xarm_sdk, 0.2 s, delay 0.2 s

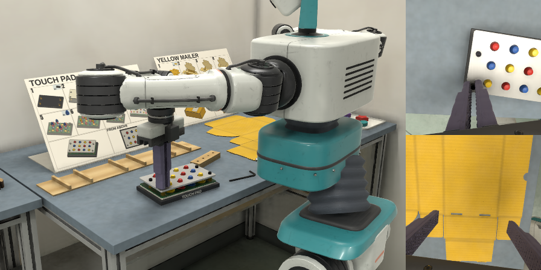R 331 -347 949, 0 0 -100, -97 23 0, 126. L 326 237 874, 0 0 -100, 6 -100 0, 8. Base. Camera -446 1027 1354, 60 -74 -30, -78 -63 0
right.set_servo_cartesian([331.2, -346.9, 949.4, 179.9, 0.0, -103.4])
right.set_gripper_position(834)
left.set_servo_cartesian([326.4, 237.0, 874.4, -179.9, 0.1, 3.7])
left.set_gripper_position(56)
base.move(0.0, 0.0, 0.0)

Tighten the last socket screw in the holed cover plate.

right.set_servo_cartesian([331.6, -347.0, 949.5, 179.9, 0.0, -103.4])
left.set_servo_cartesian([327.2, 237.6, 874.4, -179.9, 0.2, -42.1])
left.set_gripper_position(40)
